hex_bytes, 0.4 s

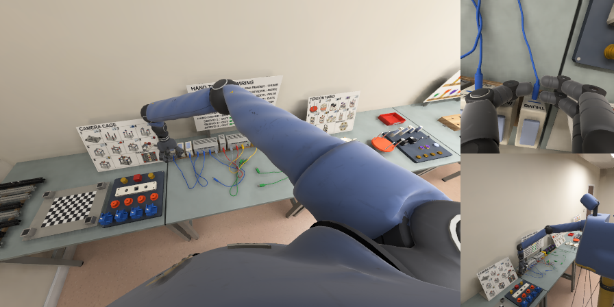R -378 831 596, 2 100 -9, -94 -1 -34, 11, tips 0 -19 159, 15 15 160, -15 15 161. Base. Head -12 52. Camera 876, 0 79 61, 100 0 0

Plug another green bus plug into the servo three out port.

8177F97B9800800800EAF800800800800800800800800800800800800800800
